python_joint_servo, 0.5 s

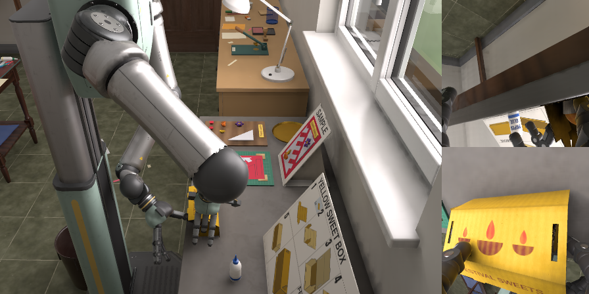R joints 59 40 -123 110 -23 -19 -125, 264 -79 69, -9 43 -90, -10 -90 -42, 100, tips 0 -59 145, 23 102 129, 0 58 146, -23 102 129. L joints 15 -2 -141 62 67 -49 -56, 190 -124 -8, 67 -42 -61, 68 68 28, 126, tips 0 76 145, 23 -103 129, 0 -74 147, -23 -103 129. Torso joints 880. Base. Camera 294 -985 963, 2 81 -58, 100 -3 -1
right.servo_j([1.034, 0.707, -2.155, 1.918, -0.399, -0.333, -2.189])
right.gripper.move(0.100)
right.move_thumb(0.000, -0.059, 0.145)
right.move_index(0.023, 0.102, 0.129)
right.move_middle(0.000, 0.058, 0.146)
right.move_ring(-0.023, 0.102, 0.129)
left.servo_j([0.266, -0.042, -2.453, 1.077, 1.173, -0.854, -0.983])
left.gripper.move(0.126)
left.move_thumb(0.000, 0.076, 0.145)
left.move_index(0.023, -0.103, 0.129)
left.move_middle(0.000, -0.074, 0.147)
left.move_ring(-0.023, -0.103, 0.129)
torso.move(0.880)
base.move(0.000, 0.000, 0.000)

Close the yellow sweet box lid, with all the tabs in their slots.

right.servo_j([1.028, 0.704, -2.157, 1.913, -0.396, -0.335, -2.195])
right.gripper.move(0.099)
right.move_thumb(0.000, -0.059, 0.146)
right.move_index(0.023, 0.103, 0.129)
right.move_middle(0.000, 0.058, 0.147)
right.move_ring(-0.023, 0.102, 0.130)
left.servo_j([0.274, -0.031, -2.446, 1.090, 1.151, -0.843, -0.959])
left.move_thumb(0.000, 0.073, 0.146)
